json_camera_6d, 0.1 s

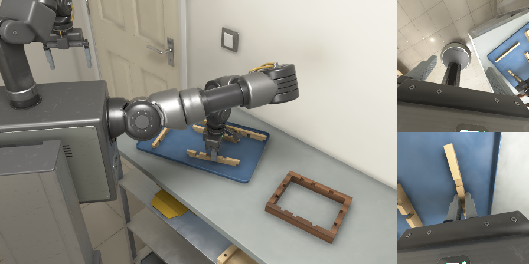R 60 90 1351, -1 78 63, -28 60 -75, 11. L -432 -228 1238, -1 78 62, 99 -8 11, 110. Base. Camera 938, 1 -78 -62
{"right": {"position": [0.060, 0.090, 1.351], "rotation": [0.959, 0.183, -0.217, -0.284, 0.599, -0.749], "gripper": 0.011}, "left": {"position": [-0.432, -0.228, 1.238], "rotation": [-0.133, -0.619, 0.774, 0.991, -0.076, 0.110], "gripper": 0.110}, "base": [0.000, 0.000, 0.000]}

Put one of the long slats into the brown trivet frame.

{"right": {"position": [0.061, 0.079, 1.342], "rotation": [0.959, 0.184, -0.217, -0.284, 0.599, -0.748], "gripper": 0.000}, "left": {"position": [-0.432, -0.228, 1.238], "rotation": [-0.133, -0.619, 0.774, 0.991, -0.076, 0.110], "gripper": 0.110}, "base": [0.000, 0.000, 0.000]}
